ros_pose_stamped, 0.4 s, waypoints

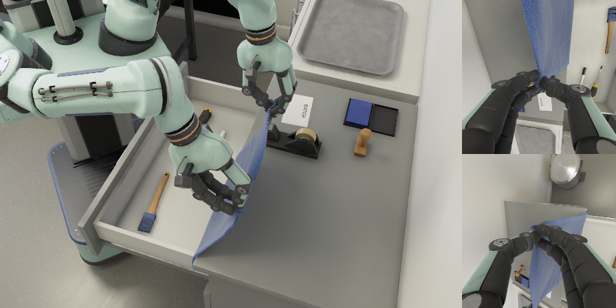R 804 153 388, 33 33 -89, -63 -63 -46, 0, tips 0 -8 177, 15 6 178, -15 6 178. L 614 346 390, 14 15 -98, -69 -69 -21, 0, tips 0 11 177, 15 -6 179, -15 -6 179. Camera 1215 -55 1094, -57 28 -78, 44 90 0
right_pose: {position: {x: 0.8037, y: 0.1532, z: 0.3883}, orientation: {x: -0.898, y: 0.371, z: -0.091, w: 0.219}}
right_gripper: {position: 0.0000}
right_thumb: {thumb_x: 0.0000, thumb_y: -0.0081, thumb_z: 0.1766}
right_index: {index_x: 0.0152, index_y: 0.0060, index_z: 0.1782}
right_middle: {middle_x: -0.0152, middle_y: 0.0065, middle_z: 0.1785}
left_pose: {position: {x: 0.6145, y: 0.3462, z: 0.3904}, orientation: {x: -0.920, y: 0.379, z: -0.038, w: 0.096}}
left_gripper: {position: 0.0000}
left_thumb: {thumb_x: 0.0000, thumb_y: 0.0106, thumb_z: 0.1769}
left_index: {index_x: 0.0152, index_y: -0.0060, index_z: 0.1789}
left_middle: {middle_x: -0.0152, middle_y: -0.0057, middle_z: 0.1787}

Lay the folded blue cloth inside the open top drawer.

right_pose: {position: {x: 0.8810, y: 0.2297, z: 0.3180}, orientation: {x: -0.839, y: 0.345, z: -0.163, w: 0.389}}
right_thumb: {thumb_x: 0.0000, thumb_y: 0.0234, thumb_z: 0.1573}
right_index: {index_x: 0.0152, index_y: -0.0191, index_z: 0.1647}
right_middle: {middle_x: -0.0152, middle_y: -0.0194, middle_z: 0.1640}
left_pose: {position: {x: 0.6905, y: 0.4222, z: 0.3221}, orientation: {x: -0.886, y: 0.366, z: -0.107, w: 0.264}}
left_gripper: {position: 0.0005}
left_thumb: {thumb_x: 0.0000, thumb_y: -0.0227, thumb_z: 0.1570}
left_index: {index_x: 0.0152, index_y: 0.0225, index_z: 0.1636}
left_middle: {middle_x: -0.0152, middle_y: 0.0208, middle_z: 0.1642}
